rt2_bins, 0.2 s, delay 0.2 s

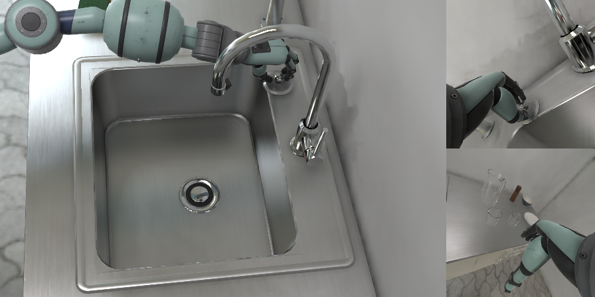R 542 7 1151, 0 0 -100, 100 0 0, 96, tips 15 -12 123, 21 106 124, 4 106 125, -13 107 122. L 556 857 941, 11 33 -94, -60 -72 -33, 21, tips 14 -29 125, 24 -65 126, 6 -65 125, -10 -40 66. Camera 945 22 2036, -28 47 -84, 79 61 8

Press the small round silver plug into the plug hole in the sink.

0 128 128 128 128 128 128 0 128 128 128 128 128 128 128 128 128 128 128 128 128 127 134 128 128 128 222 129 124 126 127 130 127 128 130 127 128 128 128
